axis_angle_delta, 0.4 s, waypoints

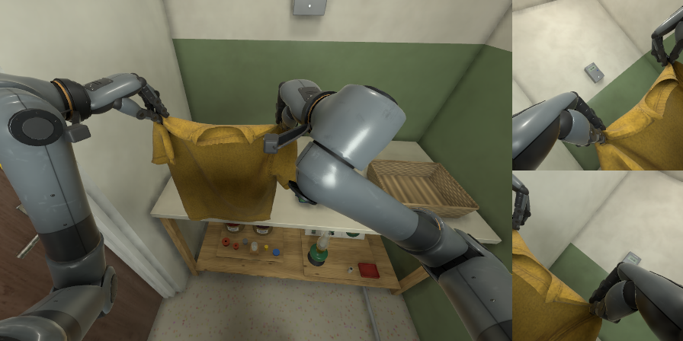R 520 -10 1280, 55 16 -82, 79 22 58, 0, tips 16 39 124, 24 50 125, 6 51 125, -13 48 121. L 517 265 1280, 52 -23 -82, -75 33 -57, 0, tips 15 -40 125, 24 -54 126, 6 -52 126, -13 -47 121. Base. Head 6 43. Camera 133 8 1491, 73 7 -68, 10 -99 0

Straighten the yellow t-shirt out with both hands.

right position: 0.0 0.0 0.0; gripper: 0.0; thumb: 0.5 3.1 -1.4; index: -0.2 -1.8 -0.9; middle: 0.0 -0.9 -0.5; ring: 0.0 0.1 0.0
left position: 0.0 0.0 0.0; thumb: 0.6 -3.5 -1.6; index: -0.2 2.1 -0.9; middle: 0.0 1.2 -0.6; ring: -0.1 -0.1 0.0
head: 0.1 0.1
